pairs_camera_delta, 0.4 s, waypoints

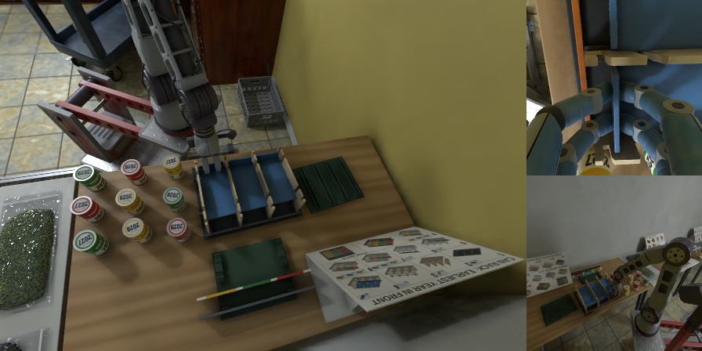R -172 -32 787, -4 62 78, 30 76 -58, 0, tips 18 -6 146, 18 8 146, -18 8 146, -18 -6 146. Base. Camera 1561, 12 -46 -88

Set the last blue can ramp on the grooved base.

position x=+0 y=+1 z=+3 rotation rx=-0.1 ry=+0.0 rz=+0.0 grip=+1 thumb thumb_x=+0 thumb_y=+21 thumb_z=-12 index index_x=+0 index_y=-33 index_z=-21 middle middle_x=+0 middle_y=-32 middle_z=-21 ring ring_x=+0 ring_y=+31 ring_z=-20 | base forward=+0 left=+0 turn_left=+0.0
